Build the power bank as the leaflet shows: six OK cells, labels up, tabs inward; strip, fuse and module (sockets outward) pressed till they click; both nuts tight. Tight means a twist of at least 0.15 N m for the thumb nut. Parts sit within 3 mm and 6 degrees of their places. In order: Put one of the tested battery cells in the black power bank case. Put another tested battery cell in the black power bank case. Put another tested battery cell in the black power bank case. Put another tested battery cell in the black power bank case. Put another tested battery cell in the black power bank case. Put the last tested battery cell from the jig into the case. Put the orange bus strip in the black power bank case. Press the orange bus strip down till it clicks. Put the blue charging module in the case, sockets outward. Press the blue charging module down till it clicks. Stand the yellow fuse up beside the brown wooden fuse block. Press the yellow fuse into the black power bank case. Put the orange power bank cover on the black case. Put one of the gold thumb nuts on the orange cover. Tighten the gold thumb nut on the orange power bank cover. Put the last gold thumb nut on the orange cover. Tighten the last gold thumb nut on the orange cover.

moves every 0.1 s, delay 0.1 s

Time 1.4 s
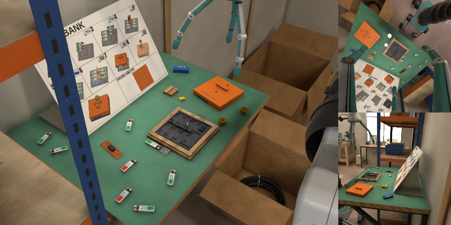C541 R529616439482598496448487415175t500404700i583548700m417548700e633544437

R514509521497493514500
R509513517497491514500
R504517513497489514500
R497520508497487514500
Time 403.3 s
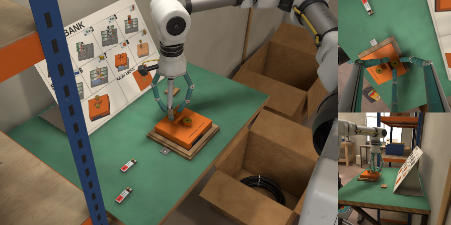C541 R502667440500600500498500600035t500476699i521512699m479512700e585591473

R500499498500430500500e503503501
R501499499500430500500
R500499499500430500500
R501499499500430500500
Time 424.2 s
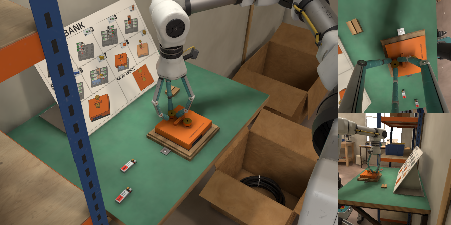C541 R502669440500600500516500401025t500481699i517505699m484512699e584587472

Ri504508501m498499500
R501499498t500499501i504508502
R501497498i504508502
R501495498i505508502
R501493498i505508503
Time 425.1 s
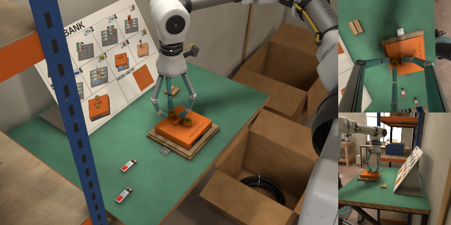C541 R502666440500600500516500401037t500477700i523518701m481512699e585587472

R500493499i497495499
hold
hold
Ri499499500
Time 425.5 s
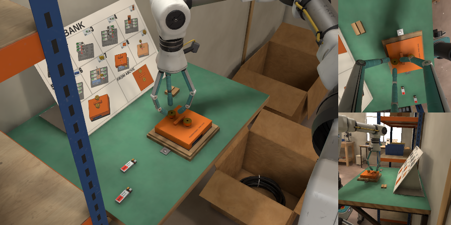C541 R502663440500600500516500401034t500477700i521513700m481512699e585586472

R500498498
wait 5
R500497498t500495500i504502500m495502500
R501495498t500489500i509505500m490505500
R502490497t500485500i513508500m487508500
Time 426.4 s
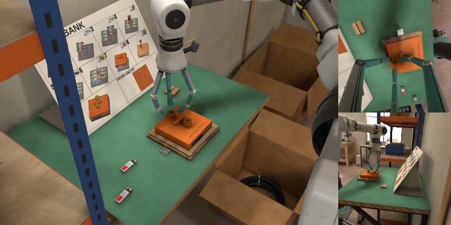C541 R502663440500600500516500401039t500474700i522513700m478513699e585586472

R503486496t500484500i515508500m486509500
R504482496t500484500i515509500m485509500
R505479496t500484500i515509500m485508500
R506478496t500484500i515509500m485508500
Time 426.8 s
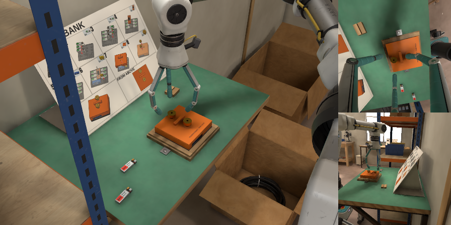C541 R503659440500600500516500401082t500452700i541524700m459524700e585585472

R506477496t500484500i515508500m485508500
R505477495t500483500i515508500m485509500
R505476494t500483500i515508500m485509500
R505477494t500484499i514509499m486509499e507491499
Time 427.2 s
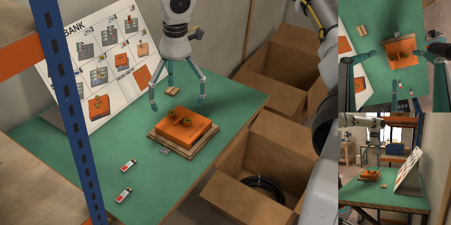C541 R504653439500600500516500401122t500433700i558533700m442533700e587583472

R506477494t500484499i514509499m486508499
R506477494t500484500i514508500m486508500
R506477494t500488500i511506500m489506500
R505477495
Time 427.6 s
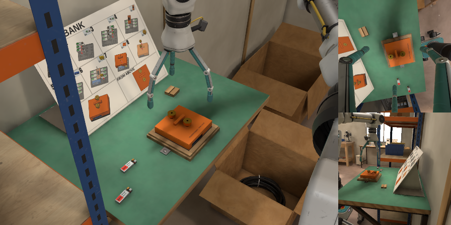C541 R506645437500600500516500401174t500407700i580547700m419547699e588579471

R505476495
R506476495
R506476495
R506476495
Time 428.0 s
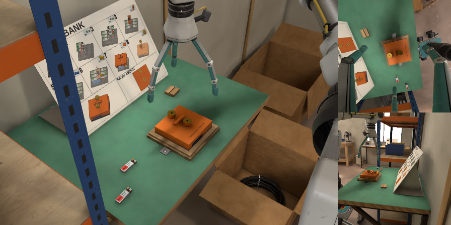C541 R508638436500600500516500401175t500404699i584548700m416548699e589577470

R506477496
R505479496
R504481496
R504485497
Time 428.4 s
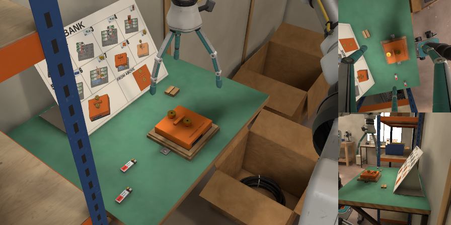C541 R510631435500600500516500401175t500404699i584548700m416548699e590575470

R503490497
R502494498
hold
hold
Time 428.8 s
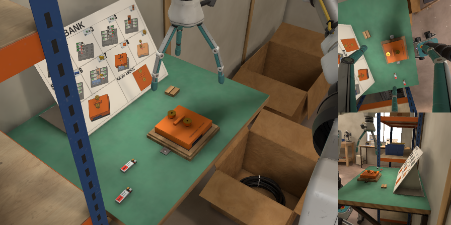C541 R510629435500600500516500401175t500404699i584548700m416548699e590574469

hold
hold
hold
hold
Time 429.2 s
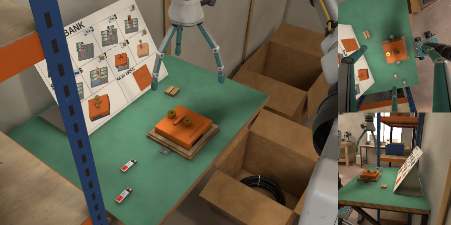C541 R510628435500600500516500401175t500404699i584548700m416548699e590574469

hold
hold
hold
hold
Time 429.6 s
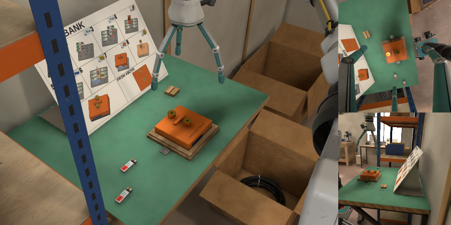C541 R510628435500600500516500401175t500404699i584548700m416548699e590574469

done
